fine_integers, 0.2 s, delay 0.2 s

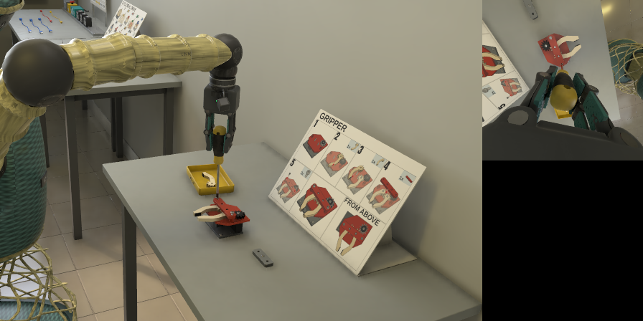R 686 -147 234, 1 1 -100, -96 26 0, 31. Base. Camera 626 -1440 769, 8 91 -41, 100 -6 7
68554,-14702,23359,-19004,24912,36,3063,0,0,0

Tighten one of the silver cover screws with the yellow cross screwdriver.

68613,-14372,23129,-5946,30860,58,0,-13,3,-6
